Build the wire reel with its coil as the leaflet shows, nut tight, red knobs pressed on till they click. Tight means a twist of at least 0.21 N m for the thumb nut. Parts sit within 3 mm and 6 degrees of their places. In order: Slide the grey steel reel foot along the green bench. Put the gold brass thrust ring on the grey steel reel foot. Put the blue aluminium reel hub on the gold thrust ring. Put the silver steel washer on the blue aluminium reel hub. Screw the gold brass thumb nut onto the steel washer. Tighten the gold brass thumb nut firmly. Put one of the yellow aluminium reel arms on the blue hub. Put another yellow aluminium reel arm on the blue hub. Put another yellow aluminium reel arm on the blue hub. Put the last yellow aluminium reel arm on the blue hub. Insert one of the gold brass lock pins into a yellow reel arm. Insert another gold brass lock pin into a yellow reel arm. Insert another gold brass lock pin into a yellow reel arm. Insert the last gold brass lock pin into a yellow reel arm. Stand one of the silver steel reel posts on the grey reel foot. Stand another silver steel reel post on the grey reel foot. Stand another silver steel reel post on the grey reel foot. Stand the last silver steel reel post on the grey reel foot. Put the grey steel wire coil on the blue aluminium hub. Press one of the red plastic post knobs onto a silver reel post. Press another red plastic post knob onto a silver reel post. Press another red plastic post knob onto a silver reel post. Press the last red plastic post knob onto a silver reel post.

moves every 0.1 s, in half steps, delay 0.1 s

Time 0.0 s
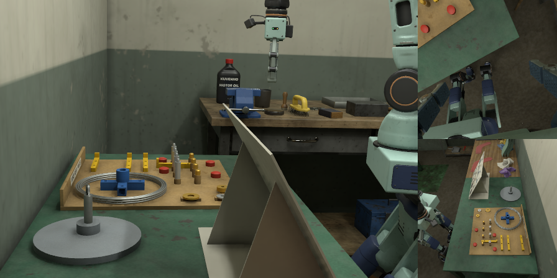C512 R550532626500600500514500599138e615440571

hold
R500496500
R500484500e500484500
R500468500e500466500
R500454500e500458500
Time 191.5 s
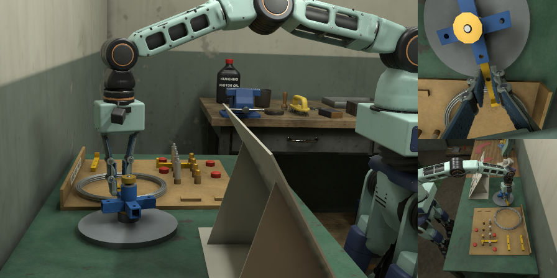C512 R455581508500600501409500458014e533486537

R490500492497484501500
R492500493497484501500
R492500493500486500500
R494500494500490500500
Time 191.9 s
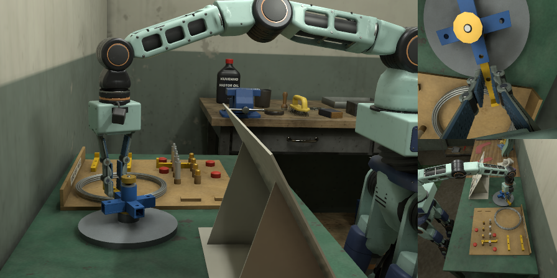C512 R452581507500600500415500447014e532490536

R497500497500494500500
hold
hold
R500500500500500500514
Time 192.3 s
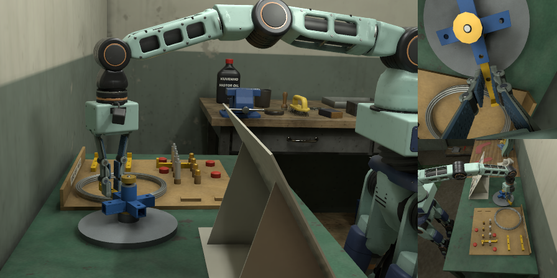C512 R451581506500600500418500442014e532493535

R500500500500500500504
hold
hold
R497500501500500500510
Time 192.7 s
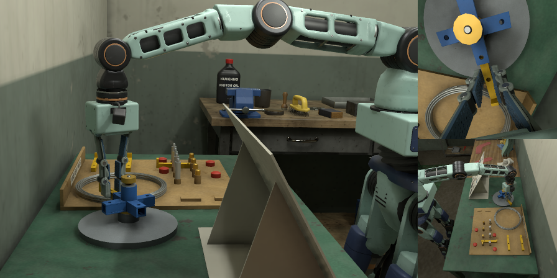C512 R452581506500600500419500442018e532493534

hold
hold
hold
hold
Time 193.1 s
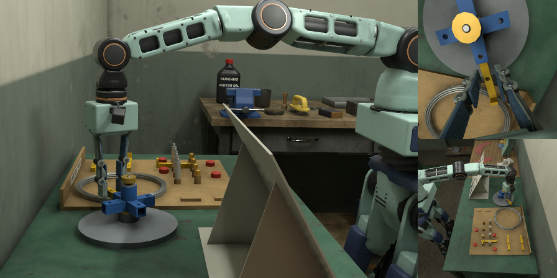C512 R451581506500600500419500442028e532493534

hold
R502492501
R502484501
R501472503
R501466503
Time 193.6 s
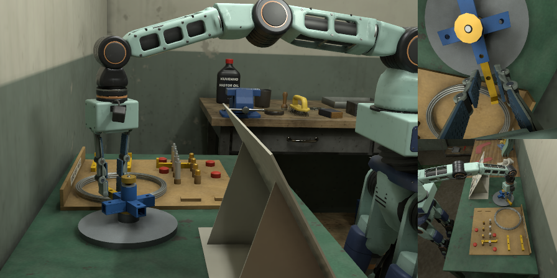C512 R451580506500600500419500442028e532492535

R502462507
R503462516502502501500
R503472533504506501500
R502480549506510502500
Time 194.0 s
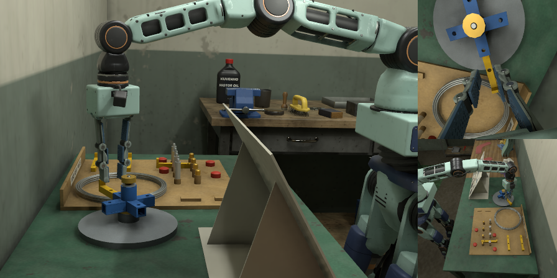C512 R452572508500600501418500442028e533485536

R500492561506510502500
R498498567506510502500
R500500568508512503500
R498498567507512504500
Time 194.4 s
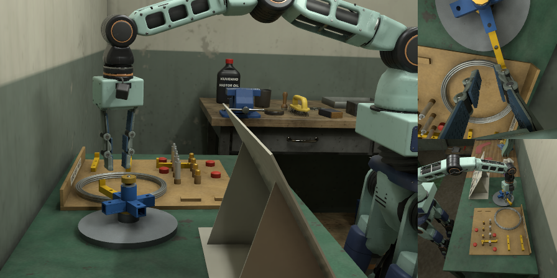C512 R452569520498600505414501449028e534478543

R498500567507512504500
R499502571508512503500
R499504570508512503500
R499500570508512503500e505488529
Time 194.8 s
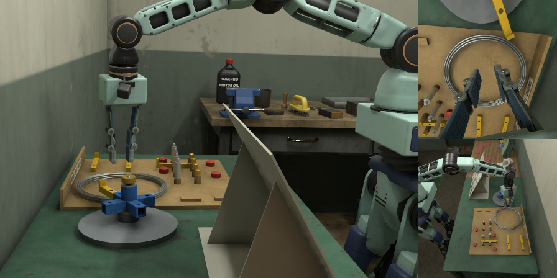C512 R452569533496599510410501456028e535473548

R500500568507510504500
R499502570509510503500
R498502567509512503500
R496502568508512503500
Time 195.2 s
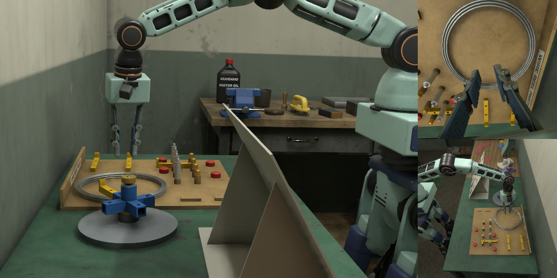C512 R452570550494598517406501465028e536470554

R496502568508512503500
R495504570509512503500
R494504566510510501500
R494504568508510501500
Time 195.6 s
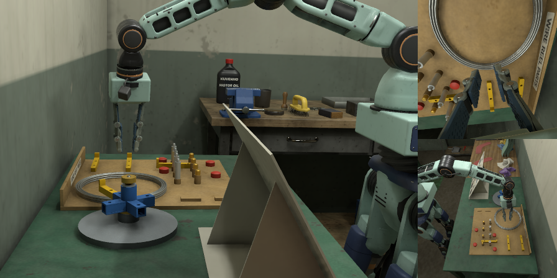C512 R450570565494597523404500473028e536471558

R494506568508510503500
R493508570509510503500
R492508567509510503500
R491510563508510501500
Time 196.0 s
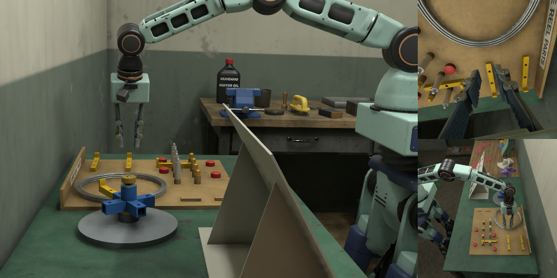C512 R449572580495595530402500481028e535475561

R491514556506508500500
R496522543506506502500
R498526531
R497526520
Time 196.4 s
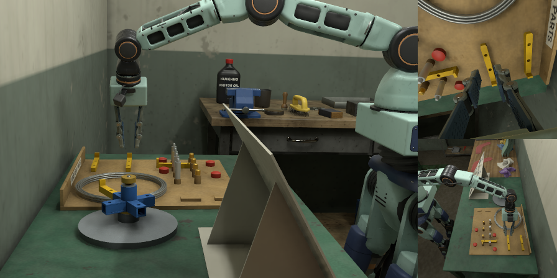C512 R448575592496594534401501487028e534482564

R497524514
R497520508
R499508504
hold
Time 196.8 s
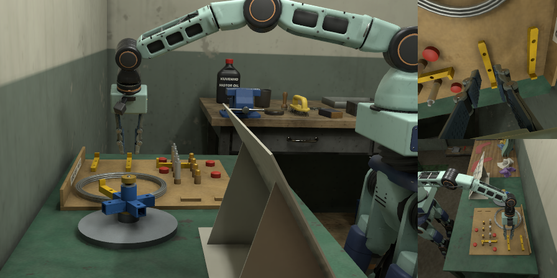C512 R447580595496594535401500487028e533486565

hold
R499504502
R499510502
R499514504
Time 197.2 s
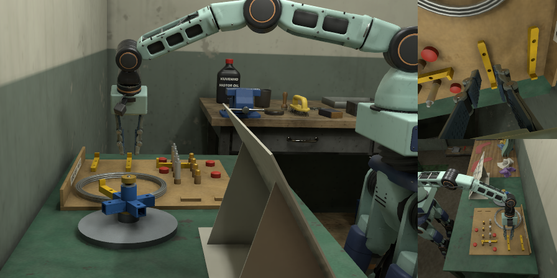C512 R447581596496594535401500487028e533486565

R498518506500502500503
R497522509500502500503
R497528509500500500496
R497526509
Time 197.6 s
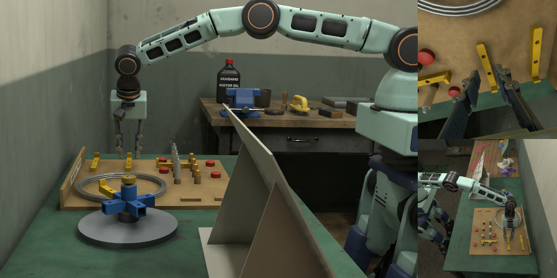C512 R447585597496594535401500488031e532490566

R497520508500500500494
R498514506500500500504
R499512502
hold
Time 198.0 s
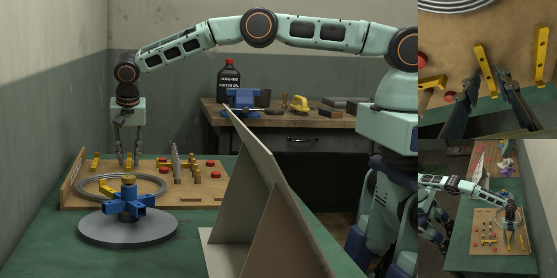C512 R446589599497594535401501488031e531495566

hold
R500498500500500500482
hold
hold
